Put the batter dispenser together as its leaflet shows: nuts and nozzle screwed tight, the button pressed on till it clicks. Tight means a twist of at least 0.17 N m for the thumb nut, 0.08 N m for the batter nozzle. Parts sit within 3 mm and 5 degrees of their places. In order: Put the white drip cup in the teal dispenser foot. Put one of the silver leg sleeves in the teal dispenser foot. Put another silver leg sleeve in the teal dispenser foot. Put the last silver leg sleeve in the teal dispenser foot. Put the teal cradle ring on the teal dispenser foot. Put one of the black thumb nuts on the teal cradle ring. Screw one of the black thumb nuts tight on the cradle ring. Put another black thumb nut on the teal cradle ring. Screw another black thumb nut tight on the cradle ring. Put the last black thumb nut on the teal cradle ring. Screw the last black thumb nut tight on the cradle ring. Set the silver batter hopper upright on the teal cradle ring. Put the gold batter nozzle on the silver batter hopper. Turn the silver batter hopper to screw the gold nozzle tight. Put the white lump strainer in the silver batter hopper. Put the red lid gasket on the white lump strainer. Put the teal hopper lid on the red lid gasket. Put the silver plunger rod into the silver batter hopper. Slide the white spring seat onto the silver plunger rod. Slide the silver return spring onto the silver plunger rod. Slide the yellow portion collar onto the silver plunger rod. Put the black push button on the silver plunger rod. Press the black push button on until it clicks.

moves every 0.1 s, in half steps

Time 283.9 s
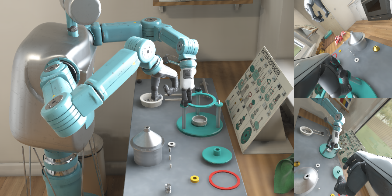C527 R504650543500600500579500561013t517527606i517567608m506543574e435631486 L526686601500600500499500600010t518471606i518436608m506457570e496637689

L498500501500470500500t499502500i499499500e498472513
L500500500502438499500t500503500i500498500
L500500500499442498500t500495498i501504498m500500503
L500500500t501490497i502509496m500500501
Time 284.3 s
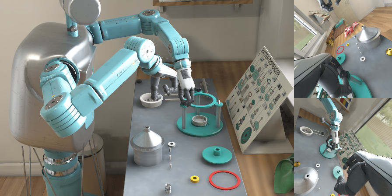C527 R504650543500600500579500561013t517527606i517567608m506543574e435630486 L526686601500600500466500594011t517472606i518436608m506457572e495630691

L501500502500496500500t501485495i502513494m500500497
L500498500500506500500t501489496i501510496m500500497
L500500500500518500500t500491497i501508497m500500497
L500500500500536500500m500500497
